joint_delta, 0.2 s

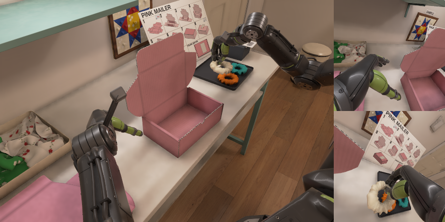R joints 40 32 -24 111 15 -100 44, 549 -268 136, 13 -5 -99, 93 -34 14, 8, tips 15 36 124, 21 59 125, 4 59 125, -13 54 122, -27 56 109. L joints 63 69 -69 99 100 -31 37, 543 238 146, 5 -75 -66, -100 -7 0, 96, tips 15 12 123, 21 -104 125, 4 -106 125, -13 -106 122, -28 -104 102. Torso joints 341. Base. Camera 135 528 596, 50 -58 -64, -76 -65 0

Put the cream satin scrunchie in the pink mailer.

R500476471547498471508492t500504499i500497499m500498499r500501500l500500500 L500500500500499500501500t500500500i500498499m500500500r500500500l500501500 B500500500
